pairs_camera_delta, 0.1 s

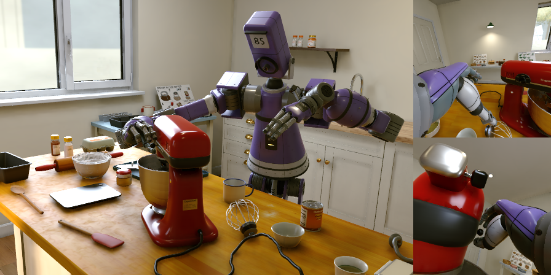R -171 21 1284, 53 54 -65, 0 -77 -64, 34, tips 15 21 124, 25 70 126, 6 71 125, -10 41 61. L 195 -11 1241, -64 76 10, 31 14 94, 96, tips 15 12 123, 21 -105 125, 4 -106 126, -12 -107 122. Base. Camera 587, 3 -97 -23

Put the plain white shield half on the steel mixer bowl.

R: position x=+0 y=+0 z=+0 grip=+1 thumb thumb_x=+0 thumb_y=+0 thumb_z=+0 index index_x=+0 index_y=+1 index_z=+0 middle middle_x=+0 middle_y=+0 middle_z=+0 ring ring_x=+0 ring_y=+0 ring_z=+4 | L: position x=+0 y=+0 z=+0 thumb thumb_x=+0 thumb_y=+1 thumb_z=+0 index index_x=+0 index_y=-1 index_z=-1 middle middle_x=+0 middle_y=+0 middle_z=+0 ring ring_x=-1 ring_y=+0 ring_z=+0 | base forward=+0 left=+0 turn_left=+0.0
